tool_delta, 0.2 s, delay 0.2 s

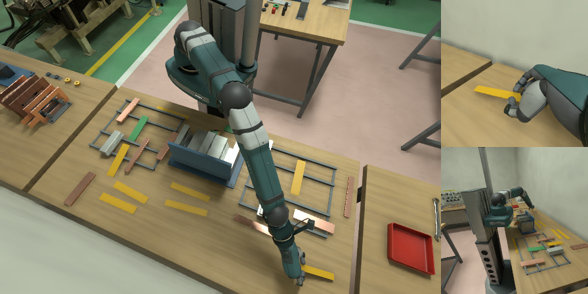R 268 810 4, 58 80 -14, -22 -1 -97, 7, tips 18 31 107, 18 61 108, 6 44 68. Base. Camera 842, -1 87 50, 100 1 0

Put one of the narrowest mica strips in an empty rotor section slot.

R478475415496500505493t500504498i500495498m500501497 B500500500
